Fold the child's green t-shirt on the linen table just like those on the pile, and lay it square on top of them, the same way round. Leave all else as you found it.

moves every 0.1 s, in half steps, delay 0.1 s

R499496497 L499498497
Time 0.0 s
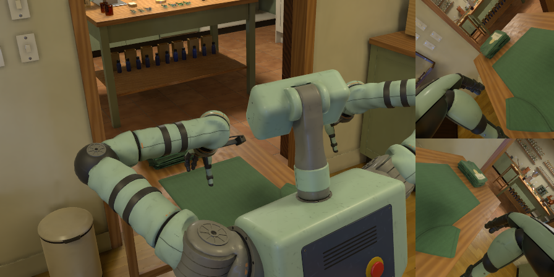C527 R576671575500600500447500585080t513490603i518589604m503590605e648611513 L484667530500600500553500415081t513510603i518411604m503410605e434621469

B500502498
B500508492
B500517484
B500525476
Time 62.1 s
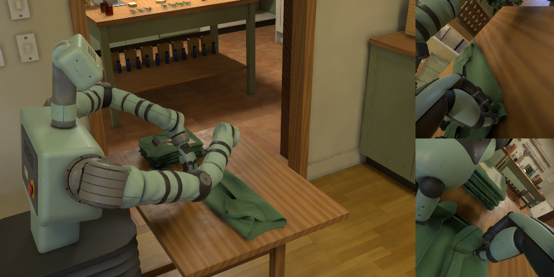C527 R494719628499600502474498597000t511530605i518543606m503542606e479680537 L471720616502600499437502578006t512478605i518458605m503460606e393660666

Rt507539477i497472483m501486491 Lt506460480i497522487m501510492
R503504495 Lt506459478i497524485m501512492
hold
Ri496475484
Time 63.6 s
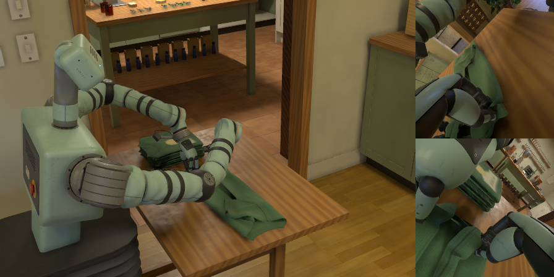C527 R495713627499600503473497596000t510533604i518539605m504542605e482679535 L472713614499600501437499578001t512473605i518460605m504459605e395656666

R506460487 L504460486504500505500
R509458482502498501500 L506458483504502505500
R508456479503496502500 L509456482505502503500
R509456477506496501500 L511454478505500503500
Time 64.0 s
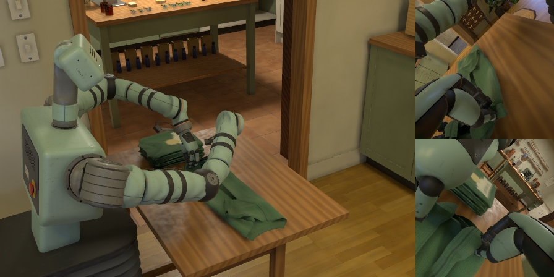C527 R497704624499600505471495596000t510533604i518539605m504542605e485677532 L473705612496600504438494578001t512473605i518460605m504459605e399650666

R510456476506496501500 L510454476504500505500
R514456473503496502500 L511456474506502506500
R515460472503496502500 L513460471507502504500
R514462469505496503500 L513462471505502503500
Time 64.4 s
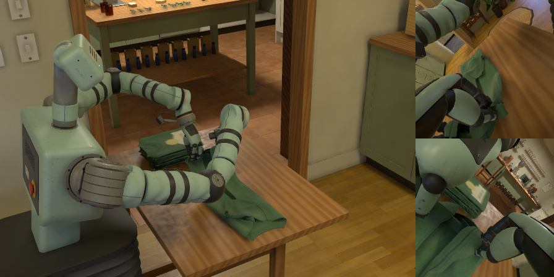C527 R500696619498600508468491594000t510533604i518539605m504542605e489675528 L476696607493599509439489578001t512473605i518460605m504459605e406644663

R514464469505496503500 L514464469505502503500
R514468469505496503500i496476485 L514466469
R516470470506496501500 L514470469503500502500
R516472470504496500500 L514472469505500503500
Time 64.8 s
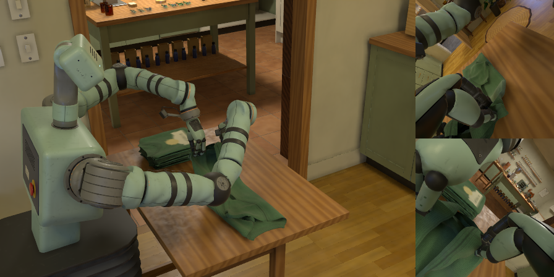C527 R503689613496599512466487593000t510533604i518539605m504542605e491675524 L479689601491599511440486579001t512473605i518460605m504459605e411641660

R515474467503496502500 L514474469505502503500
R515476467503496502500 L514478469503502502500
R513480471503496502500 L514480469503500502500
R513482471503496502500 L513482471503500502500
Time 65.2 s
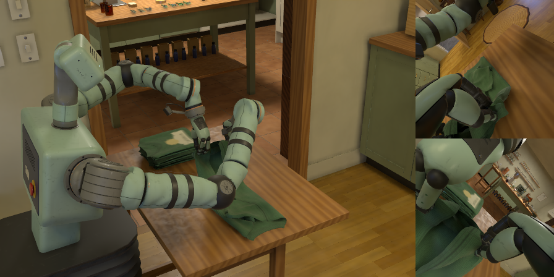C527 R507684606494599515463484592000t510533604i518539605m504542605e495674518 L483684594488598515441481578001t512473605i518460605m504459605e420636654

R512484472503496502500 L511484474
R510486476503498502500 L509486477502500501500m501514492
R506490483502498501500 L506490483
hold
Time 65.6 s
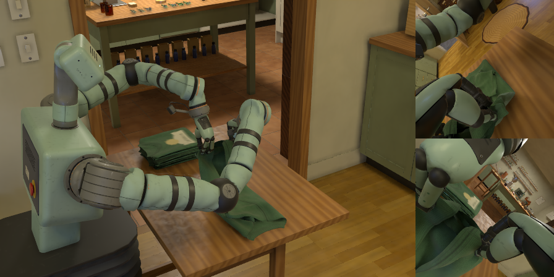C527 R510682601493598518461481590000t510533604i518539605m504542605e496673514 L485682589487598517441479578001t512473605i518460605m503460605e424634650

Lt506459477
hold
L498496499
hold
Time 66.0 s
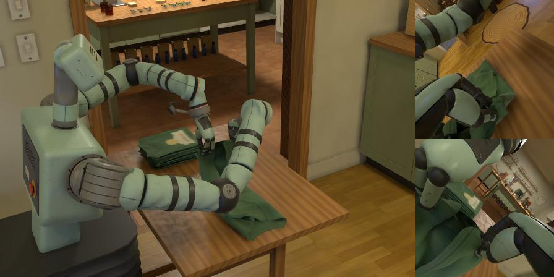C527 R510682601493598517461481590000t510533604i518539605m504542605e496673514 L485682589487598517441479578001t512473605i518460605m503460605e425634650

hold
R498498499 Li496525484
hold
hold
hold
hold
hold
Lm502514492
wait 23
Li496524485
hold
hold
Lt507458476i496524484m502515491
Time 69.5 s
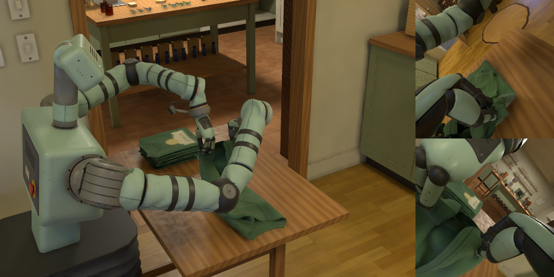C527 R510682601493598517461481590000t510533604i518539605m504542605e496673514 L485682589487598517441479578000t512473605i518461604m503460606e425634650

hold
hold
Lt507458477
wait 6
R500490496502500501500 L500490496502500501500
R502484489 L503484490503500502500
R504480486504498500500 L504480486503500502500
R506478487 L504478486503500502500
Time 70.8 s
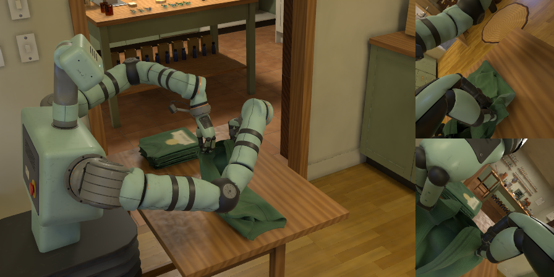C527 R510680600492598518461480590000t510533604i518539605m504542605e497673513 L486680588486597518442477578000t512473605i518462604m503460606e426632648

R505478489503500502500 L504478486
R502482489 L503482490502500501500
R500488493 L500488496
hold
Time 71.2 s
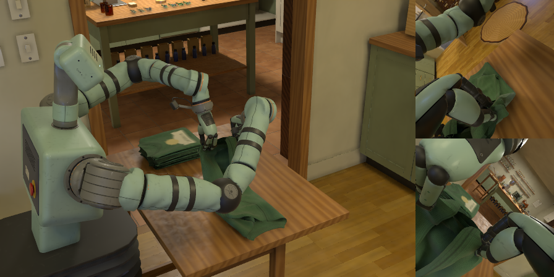C527 R512676598491597521461478589000t510533604i518539605m504542605e498671511 L487676585485597520442475578000t512474605i518462604m503460606e428629645

hold
L498498499
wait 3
L497498501
hold
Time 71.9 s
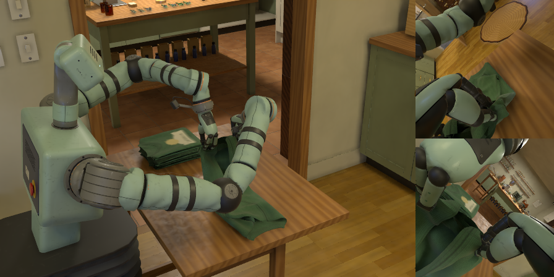C527 R512676598491597520461478589000t510533604i518539605m504542605e498671511 L487676585485597520442475578000t512474605i518462604m503460606e428629645

hold
hold
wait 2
B500496500
B500483500
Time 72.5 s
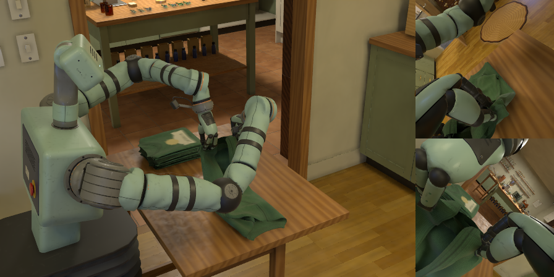C527 R512676598491598520461478589000t510533604i518539605m504542605e498671511 L487676585485597519442476578000t512474605i518462604m503460606e428629645

B500468500
B499458500
B499455500
B499461500
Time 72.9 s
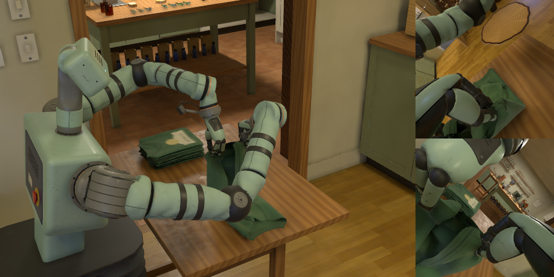C527 R520676581491597521461477589000t510533604i518539605m504542605e506672496 L496676569485597520442475578000t512474605i518462604m503460606e436629630

B500475500
hold
hold
hold
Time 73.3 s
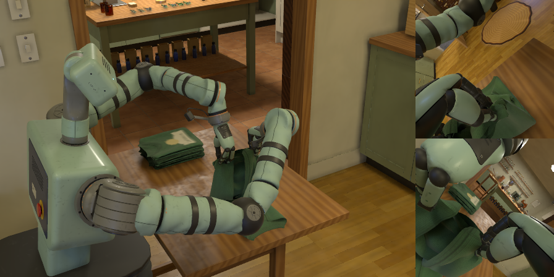C527 R523676576491597521461477589000t510533604i518539605m504542605e509671491 L498676564485597520442475577000t512474605i518462604m503460606e438629625

hold
hold
hold
hold
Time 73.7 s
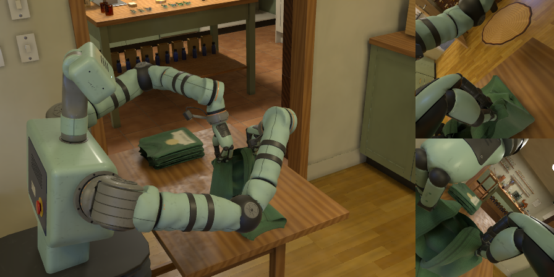C527 R523676576491597521461477589000t510533604i518539605m504542605e509671490 L498676564485597520442475578000t512473605i518461604m503460606e439629624

hold
hold
hold
hold
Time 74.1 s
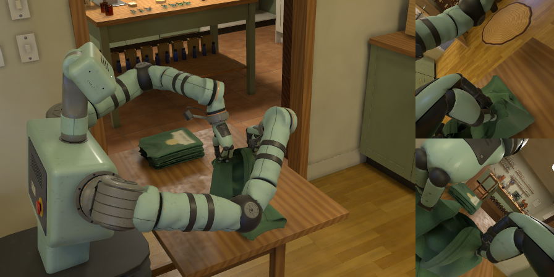C527 R522676577491597520461478589000t510533604i518539605m504542605e509671491 L498676565485597519442475578000t512473605i518461604m503460606e439629625

hold
hold
hold
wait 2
R503500488502500501500 L503500488502500501500
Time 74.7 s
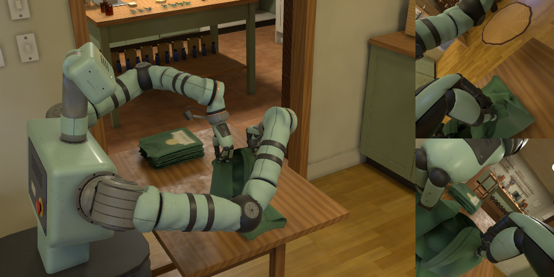C527 R523676577491597520461478589000t510533604i518539605m504542605e509671491 L498676565485597520442475578000t512473605i518461604m503460606e439629625

R508506479 L508506479503500502500
R514510473503498502500 L512510472505500503500
R515510472 L513510471505500503500
R513512471504500500500 L513512471505500503500
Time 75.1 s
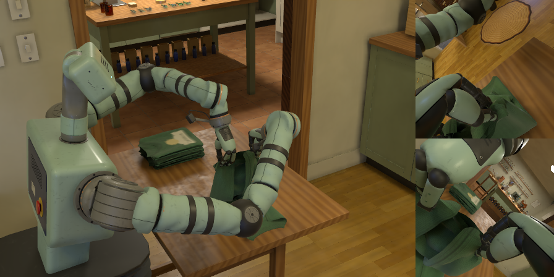C527 R524678573490597522461476589000t510533604i518539605m504542605e509673488 L500678561483596522442473577000t512473605i518461604m503460606e442629621

R514514469504500500500 L513514471505500503500
R514518469503498502500 L514518469505500503500
R514520469505498503500 L515520467507500504500
R516522470505498503500 L516522470507500504500
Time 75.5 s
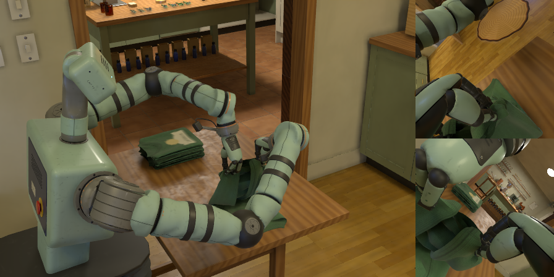C527 R529682566488596525460472587000t510533604i518539604m504542605e508678481 L504682554480594526443467576000t512473605i518462604m503460606e450631610

R515524472503498502500 L515524472508500502500i496523485
R514526473503498502500 L512526472508500502500
R511530474506498501500 L511530474509500505500
R510534476506500501500 L511532474509500505500
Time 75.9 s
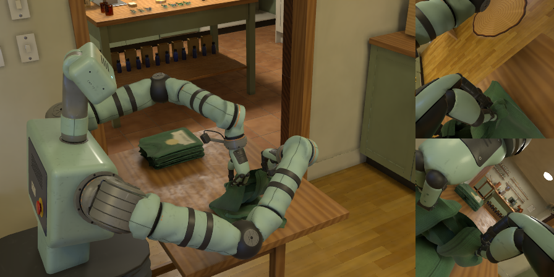C527 R532688560486595529460468586000t510533604i518539604m504542605e507682476 L508689547476592532445460573000t512473605i518462604m503460606e455633601

R512534477505500503500 L511534474509500505500
R511536478505498503500 L511536478509500505500
R510536480505498503500 L509538482509500505500
R507534485 L508536484509500505500
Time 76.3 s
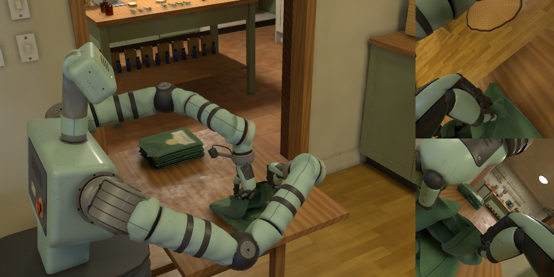C527 R535696555484593533460464584000t510533604i518539604m504542605e505686474 L510696543472588537447453571000t512473605i518462604m503460606e458637593

R506534487504500500500 L506534487507500504500
R505532489506498501500 L502532489507500504500t507457476
R502530492 L501532491509500505500
R501528494503498502500 L502530492507500504500
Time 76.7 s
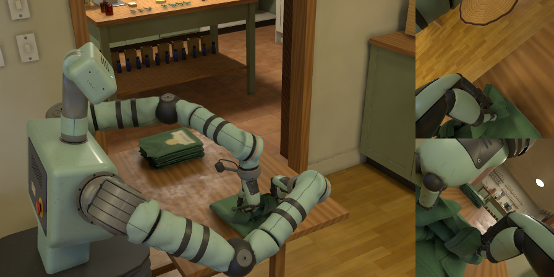C527 R537704552482591536460460582000t510533604i518539604m504542605e503689473 L512704540467585542449447568000t512473605i518461604m503460606e460642584

R501526494 L501526494507500504500
R500524496503500499500 L500524496505500503500
R498520496503500499500 L499520497506500501500
R497510498502500501500
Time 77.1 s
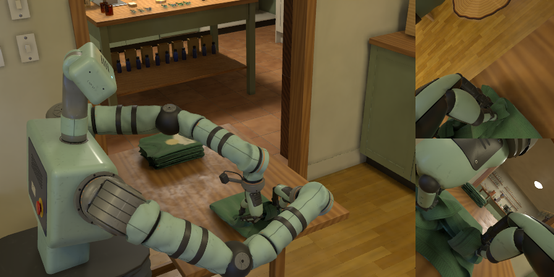C527 R538711551481590538459457581000t510533604i518539604m504542605e501692473 L513711538464581546452441565000t512473606i518461604m503460606e461647576

hold
hold
Li496524484
hold
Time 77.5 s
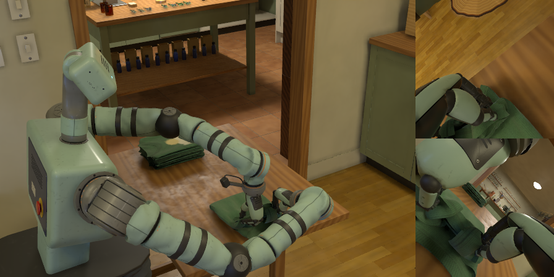C527 R538713551480590539459456580000t510533604i518539604m504542605e501692473 L513712538464580548452440564000t512473606i518461604m503460606e461648575

L497498501
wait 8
R497496501
hold
hold
hold
hold
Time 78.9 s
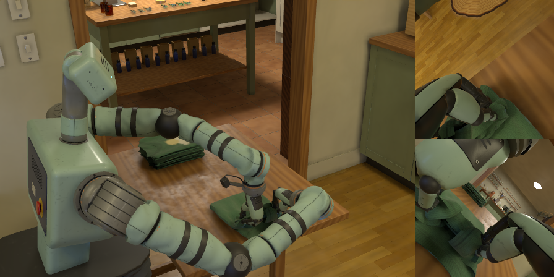C527 R538713551480590539459456580000t510533604i518539604m504542605e501692473 L513713538464580548452440564000t512473606i518461604m503460606e461648575

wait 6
R496496502498498499500t507533481i497480488m500489493 L496498502497502498500t506461479i497521487m502512492
R496496502495498497500t504515493i499497497m500502498 L495498504491502495500t503479491i499503497m500498497
R496496502493500496500t503491500i500516501m499512499 L495498504490500494500t501503498i500482502m500485499
R496498502493500496500t502482500i500521501m499517500 L495498504490500494500t501513499i500478501m500476501
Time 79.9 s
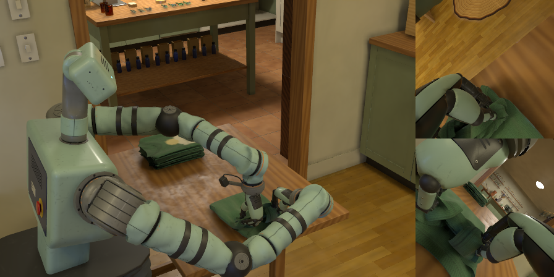C527 R538712551481591537458459581000t510534604i518541605m504544605e501692474 L513713538466583545451444566001t511471605i518458605m502456605e461648577

R497498501493500496500t503479501i499523500m499517500 L496498502489500491500t501517500i500478499m501480499
R497496501490500497500t501486501i500514500m500512501 L496498502486500489500t500513500i500488499m501489499
R497496498489500495500t500495500i500505499 L496496502486502489500t500504500i500496499m501498499e495500535
R497496498490500494500i501500500 L496496502485502491500
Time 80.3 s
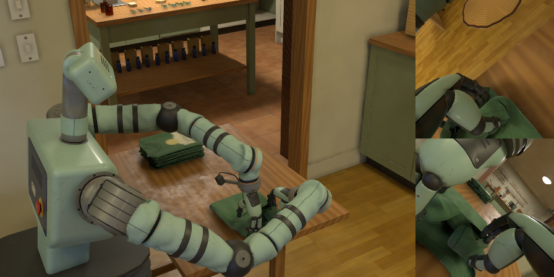C527 R538713551484594529457467584036t513514605i518564605m503563605e502690473 L513713538474589536447455572037t512485604i518436605m503435605e460648587

R497496498491500495500t500501500i500499500 L498498499485502491500i500501500
R498496496491500495500 L500498500486502489500
R498498496490500494500 L500498500486502489500m500501500
R498498496490500494500 L498498499485502491500
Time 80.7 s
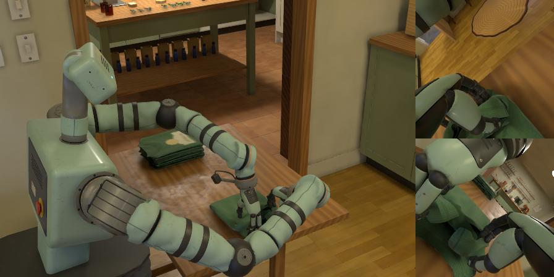C527 R538713550488596524456473586036t513515604i518563605m504563605e503690473 L514713538480594527445466577036t513485604i518437605m504436605e458649592

R499498495489500495500 L499498497485500491500
R500498493489500495500 L501498498486500489500
R498498492490500494500 L502498497484502488500
R498496492491500495500 L500498496486502489500
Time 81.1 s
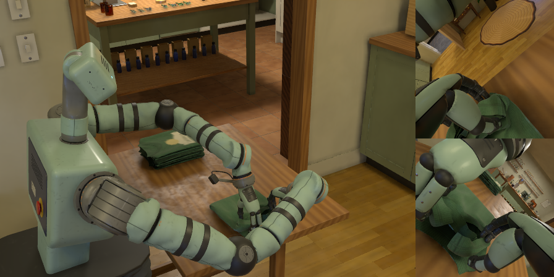C527 R539713548492598516455482588035t513515605i518563605m504563605e504688473 L515714537488598517444480580035t513485604i518437605m504437605e456652598

R499496495
R498496499498500499500 L497498501497500498500
hold
hold
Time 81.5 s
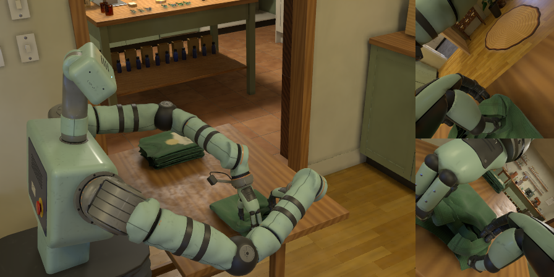C527 R539714547493599512455486588035t513515605i518563605m504563605e505687472 L515714536492599511443486581035t513485604i518437605m504437605e455655601

hold
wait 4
R495486501495500497500 L495486504495502497500
R492476505490500494500 L494478506490504494500
R490474508488500493500 L492478509489506491500
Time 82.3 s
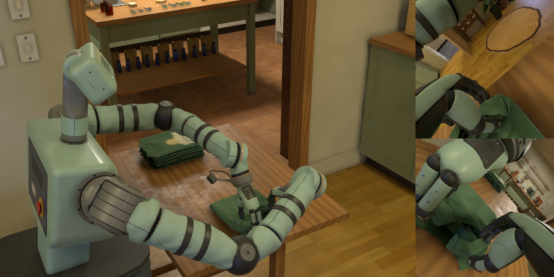C527 R538711548496600509455490589035t513515605i518563605m504563605e506685472 L515712537495600508444491583035t513485604i518437605m504437605e454655604

R490480508487500494500 L491482511489504491500
R489486510487500494500e505488519 L491486511488504493500
R487490513488500493500e503492523 L492490514488504493500
R483492520488500493500 L490494520488502493500
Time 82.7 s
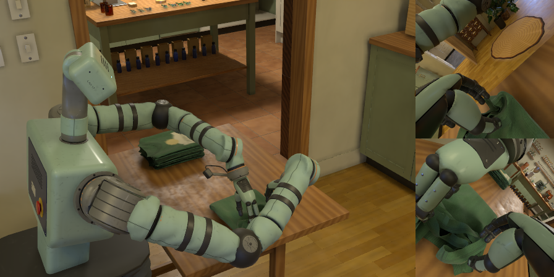C527 R537709550501600499454501589035t513515605i518563605m504563605e507683475 L514709539501600499447501585035t513485604i518437605m504437605e450657610

R478496529485500493500 L488494523488500493500
R476496532485500493500 L487496525488500493500
R475496529488500493500 L487496525488500493500
R480496521488500493500 L491498518488500493500
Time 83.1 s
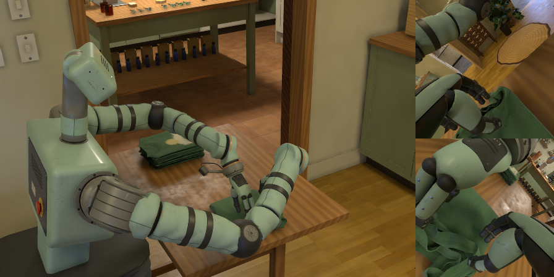C527 R532709556506599489455513588035t513515605i518563605m504564605e507680481 L512709544507599490447512584035t513485604i518437605m504437605e445661618

R488498512490500494500 L495498511490500494500
R495504504493500496500 L498504503491500495500
R497512498493500496500 L498508499493500496500
R498514496493500496500 L499510497493500496500
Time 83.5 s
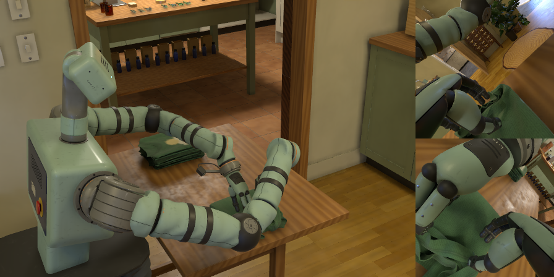C527 R531710557510598482455521587035t513515605i518563605m504564605e507679483 L512710545511598483448520583035t513485604i518437605m504437605e442666620

R498514496495500497500 L499508497493500496500
R499508495497500498500 L500506496
R501502491497500498500 L500502493498500499500
R503500488 L502500489
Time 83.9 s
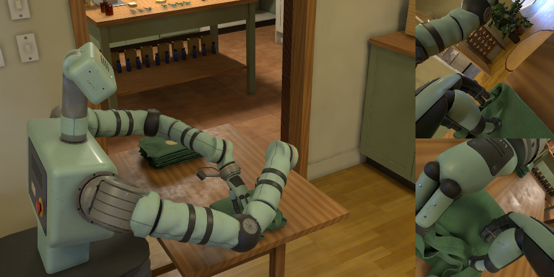C527 R532713556511597478456524586035t513515605i518563605m504564605e507680483 L513712544513597480448524582035t513485604i518437605m504437605e441669619

R505498484 L504498486
R509498482 L505498484
R510498480 L506498483
R509498477 L507498481
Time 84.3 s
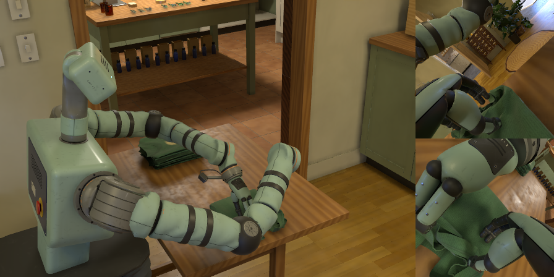C527 R533713553511597478456524586035t513515605i518563605m504564605e507680481 L514712542513597480448524582035t513485604i518437605m504437605e442669618

R510496476 L508498479
R512496477 L508498479e514496481
R512498477 L508496479
R509498477 L507496481
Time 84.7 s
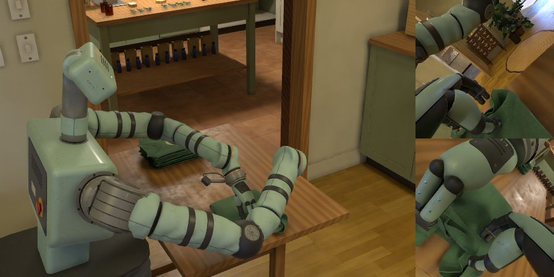C527 R536713547511597478456524586035t513515605i518563605m504564605e508680477 L517712537513597480448524582035t513485604i518437605m504437605e445668614

R508498479 L505498480
R509498482 L506498483
R508498484 L506498483
R507498481 L507498481
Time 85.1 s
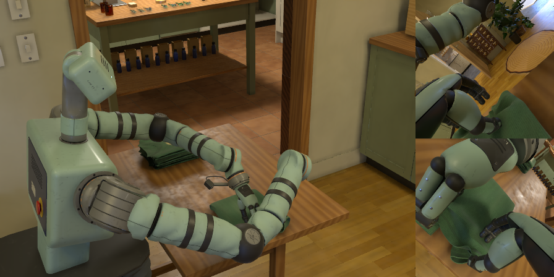C527 R539714543511597478456524586035t513515605i518563605m504564605e508680474 L519713533513597480448524582035t513485604i518437605m504437605e448668610

R507498481 L507500481
R509498482 L506500483
R509498482 L506500483
R508498484 L506498483
